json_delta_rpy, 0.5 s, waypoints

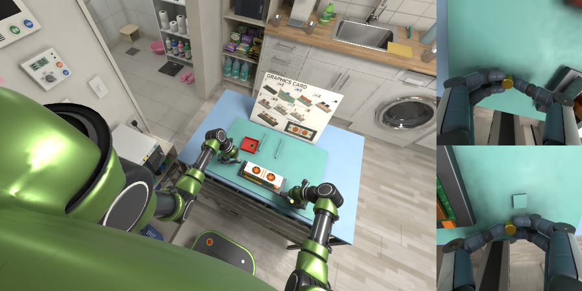R 461 -177 17, 0 0 -100, 0 -100 0, 11, tips 0 -15 130, 12 14 131, -12 12 131. L 517 186 18, -1 0 -100, 24 -97 0, 9, tips 0 14 130, 12 -14 131, -12 -12 131. Base. Camera 95 32 917, 47 24 -85, 46 -89 0

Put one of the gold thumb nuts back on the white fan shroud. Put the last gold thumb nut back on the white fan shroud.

{"right": {"position": {"x": 0.4, "y": 0.3, "z": 13.1}, "rotation": {"roll": 0.2, "pitch": -0.1, "yaw": -0.3}, "grip": 0.00, "thumb": {"thumb_x": 0.0, "thumb_y": 8.0, "thumb_z": -4.0}, "index": {"index_x": 0.0, "index_y": -6.0, "index_z": -3.0}, "middle": {"middle_x": 0.0, "middle_y": -3.0, "middle_z": -3.0}}, "left": {"position": {"x": 0.0, "y": 0.1, "z": 13.1}, "rotation": {"roll": -0.1, "pitch": -0.3, "yaw": -0.4}, "grip": 0.00, "thumb": {"thumb_x": 0.0, "thumb_y": -9.0, "thumb_z": -6.0}, "index": {"index_x": 0.0, "index_y": 6.0, "index_z": -4.0}, "middle": {"middle_x": 0.0, "middle_y": 5.9, "middle_z": -4.5}}, "base": {"forward": -0.1, "left": -0.2, "turn_left": 0.0}}
